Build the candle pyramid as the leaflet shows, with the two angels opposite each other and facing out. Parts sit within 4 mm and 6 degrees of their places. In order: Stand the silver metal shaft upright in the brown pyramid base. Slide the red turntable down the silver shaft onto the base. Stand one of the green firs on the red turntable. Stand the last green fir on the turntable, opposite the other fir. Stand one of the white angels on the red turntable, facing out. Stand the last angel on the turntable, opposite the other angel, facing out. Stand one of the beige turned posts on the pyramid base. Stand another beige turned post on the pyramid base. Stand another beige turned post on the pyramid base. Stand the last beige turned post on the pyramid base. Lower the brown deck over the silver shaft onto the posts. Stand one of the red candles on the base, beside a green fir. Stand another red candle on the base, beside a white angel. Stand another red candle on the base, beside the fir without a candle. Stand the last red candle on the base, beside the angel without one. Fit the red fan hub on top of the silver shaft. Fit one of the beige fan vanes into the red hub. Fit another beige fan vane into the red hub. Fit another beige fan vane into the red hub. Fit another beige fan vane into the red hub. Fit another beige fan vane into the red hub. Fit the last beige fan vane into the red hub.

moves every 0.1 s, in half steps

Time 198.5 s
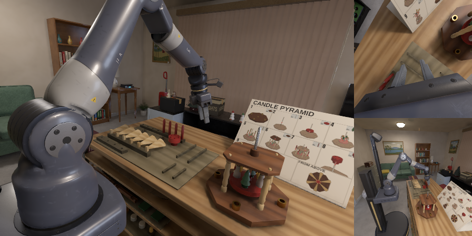C518 R534559435528596507526500403038e473462373

R464508544499536508500
R466508546501536508500
R467508548501536508500
R467508548501536508500
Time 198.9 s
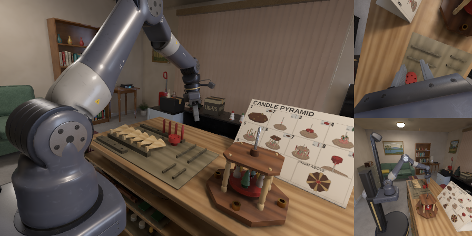C518 R526561447522598499495500400038e473468382

R467510548501536508500
R467512550503534508500
R467516554503532508500
R465520552503526506500
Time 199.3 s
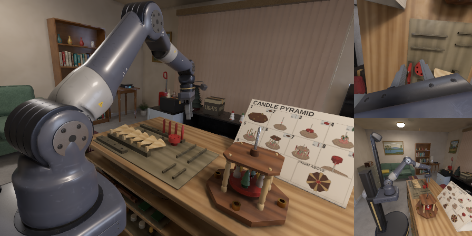C518 R518564458515599495469500405038e473476391

R470522540501516504500
R478520527502508502500
R488518517
R493514507
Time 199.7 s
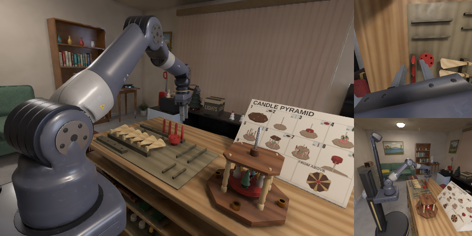C518 R514568466513599495461500408038e473482397

R498512502
R500508500
R500502498
hold
